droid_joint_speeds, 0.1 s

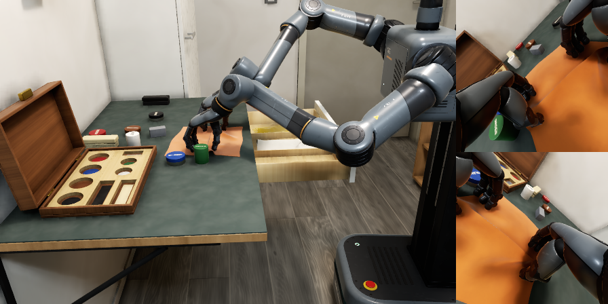R joints 107 36 -118 87 67 -39 87, 702 -13 818, 4 0 -100, 100 9 4, 49, tips 18 12 124, 26 77 125, 6 77 124, -15 78 121. L joints 46 35 -34 89 34 -73 33, 708 151 818, 4 0 -100, -99 16 -4, 41, tips 19 -17 124, 26 -75 125, 6 -75 125, -15 -75 121. Torso joints 503. Base. Camera 506 1247 1296, 11 -90 -41, -99 -10 -4

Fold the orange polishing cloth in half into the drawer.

[0.01, 0.03, -0.04, 0.07, -0.22, 0.02, 0.20, 0.64, 0.000, 0.000, 0.000, 0.000, 0.000, 0.000, 0.000, 0.000, 0.000, 0.000, 0.000, 0.000, -0.03, 0.00, 0.00, 0.03, -0.07, 0.07, 0.02, 0.59, 0.000, 0.000, 0.000, 0.000, 0.000, 0.000, 0.000, 0.000, 0.000, 0.000, 0.000, 0.000, -0.002, 0.000, 0.000, 0.00]
